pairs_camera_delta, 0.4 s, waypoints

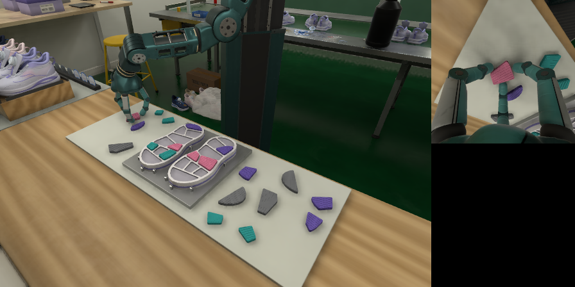R -283 -102 919, 1 81 59, 88 27 -39, 42, tips 0 -29 153, 25 14 153, -26 15 153. Base. Camera 1300, -1 -81 -59

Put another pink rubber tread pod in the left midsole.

position x=+0 y=+0 z=+0 grip=-22 thumb thumb_x=+0 thumb_y=+8 thumb_z=-2 index index_x=-9 index_y=-5 index_z=-3 middle middle_x=+9 middle_y=-5 middle_z=-3 | base forward=+0 left=+0 turn_left=+0.0
